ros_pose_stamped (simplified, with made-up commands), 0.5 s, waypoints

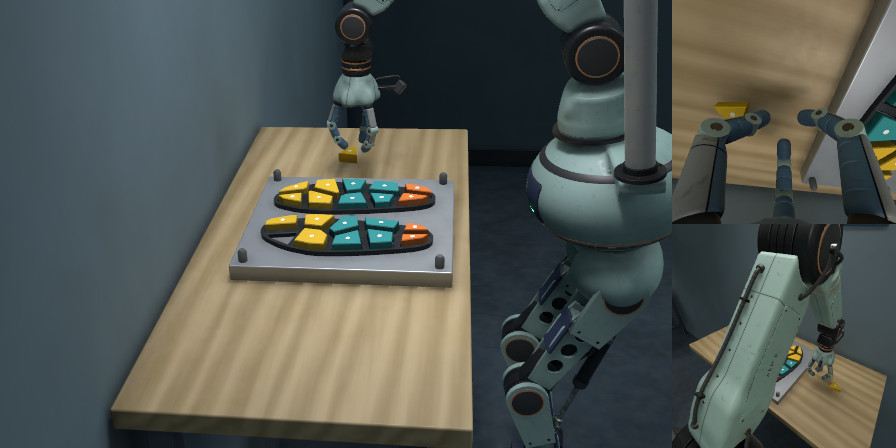R 440 -1 76, 1 2 -100, 31 95 2, 37, tips 0 -27 146, 23 13 146, -23 13 147. Base. Camera 240 1673 784, 13 -87 -47, -99 -13 -4
pose: {position: {x: 0.4402, y: -0.0005, z: 0.0762}, orientation: {x: 0.157, y: 0.988, z: 0.009, w: 0.004}}
gripper: {position: 0.0370}
thumb: {thumb_x: 0.0000, thumb_y: -0.0266, thumb_z: 0.1464}
index: {index_x: 0.0231, index_y: 0.0131, index_z: 0.1465}
middle: {middle_x: -0.0229, middle_y: 0.0132, middle_z: 0.1467}
base: {forward: 0.0000, left: 0.0000, turn_left: 0.000}

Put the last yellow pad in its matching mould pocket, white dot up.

pose: {position: {x: 0.4634, y: -0.0628, z: 0.0646}, orientation: {x: 0.505, y: 0.863, z: 0.000, w: 0.003}}
gripper: {position: 0.0365}
thumb: {thumb_x: 0.0000, thumb_y: -0.0267, thumb_z: 0.1464}
index: {index_x: 0.0235, index_y: 0.0132, index_z: 0.1466}
middle: {middle_x: -0.0229, middle_y: 0.0136, middle_z: 0.1468}
base: {forward: 0.0000, left: -0.0002, turn_left: 0.000}
